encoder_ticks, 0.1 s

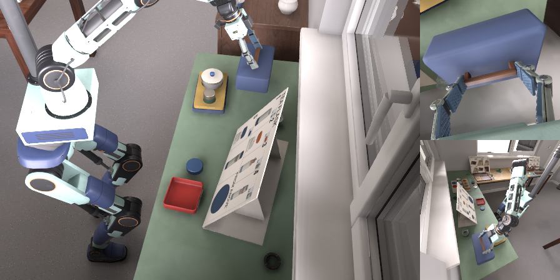R joints -13 51 25 77 -61 47 84, 695 231 153, 49 -17 -86, 31 95 -1, 99. Torso joints 307. Base. Camera 400 -955 1152, 6 62 -78, 99 -10 0
1905,2625,2333,2926,1357,2587,3000,99,307,0,0,2048

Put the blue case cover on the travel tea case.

1930,2539,2356,3051,1343,2574,3038,89,308,0,0,2048
